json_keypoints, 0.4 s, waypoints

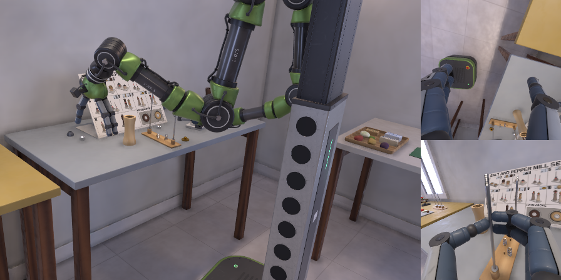R 506 -56 149, 94 34 4, 34 -94 -3, 2, tips 0 -10 129, 12 9 130, -12 9 130. L 438 449 229, 0 0 -100, 100 0 0, 126, tips 0 75 145, 12 -74 147, -12 -74 147. Base. Camera -392 1192 605, 46 -82 -35, -85 -52 9
{"right": {"points": [393.1, -96.0, 144.0, 502.3, -45.2, 149.3, 509.7, -66.0, 148.7], "thumb": [0.0, -10.1, 128.8], "index": [11.5, 9.3, 130.4], "middle": [-11.5, 8.8, 130.5]}, "left": {"points": [438.1, 448.8, 349.4, 510.7, 448.7, 229.1, 364.6, 448.9, 229.7], "thumb": [0.0, 75.2, 145.4], "index": [11.5, -74.1, 146.5], "middle": [-11.5, -74.1, 146.5]}, "base": [0.0, 0.0, 0.000]}

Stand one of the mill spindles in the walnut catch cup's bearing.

{"right": {"points": [393.3, -95.9, 155.9, 502.8, -46.2, 161.1, 509.6, -65.0, 160.6], "thumb": [0.0, -7.0, 126.8], "index": [11.5, 6.2, 129.3], "middle": [-11.5, 5.8, 129.3]}, "left": {"points": [438.2, 448.7, 349.4, 510.7, 448.7, 229.1, 364.6, 448.9, 229.7]}, "base": [0.0, 0.1, 0.000]}
